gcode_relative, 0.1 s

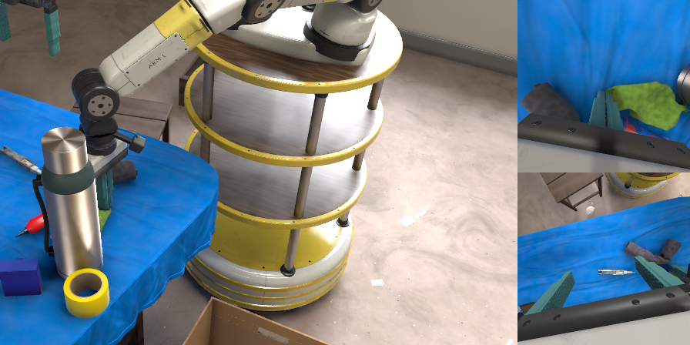R 538 -425 245, 0 0 -100, 0 100 0, 110. L 682 -174 14, 0 0 -100, 99 -12 0, 0. Camera 1474 379 910, -74 -21 -64, -36 93 10

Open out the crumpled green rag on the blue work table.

T2 G91 G1 X0.6 Y-0.1 Z4.1 A0.0 B0.0 C0.0 S0.0
